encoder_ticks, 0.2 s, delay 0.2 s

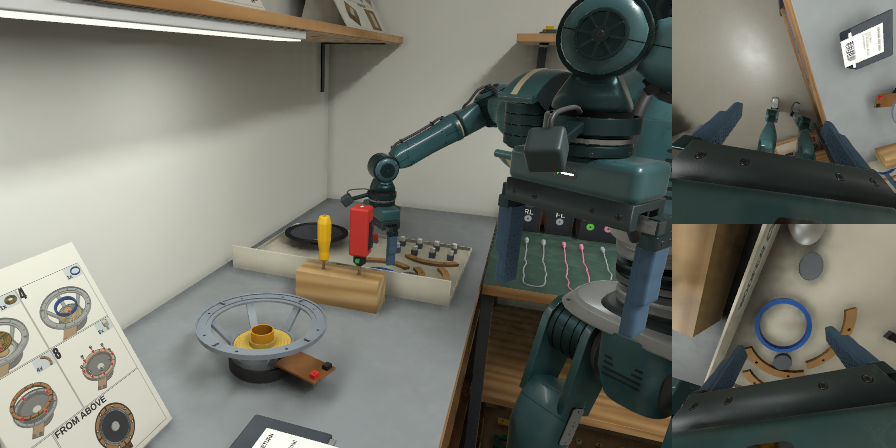R joints 87 132 -116 111 81 -62 -8, 96 -580 77, 0 0 -100, -21 -98 1, 110. L joints 102 32 -84 96 -79 101 -115, 457 120 336, 0 0 -100, 0 -100 0, 110. Torso joints 470. Base. Camera 852 353 524, -53 -79 -30, -83 55 2
3032,3550,724,3306,2970,1340,1960,110,3206,2417,1092,3142,1153,3198,743,110,470,0,0,2048

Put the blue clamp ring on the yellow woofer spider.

3033,3547,713,3308,2964,1348,1967,110,3206,2417,1092,3142,1153,3197,743,110,470,0,0,2048
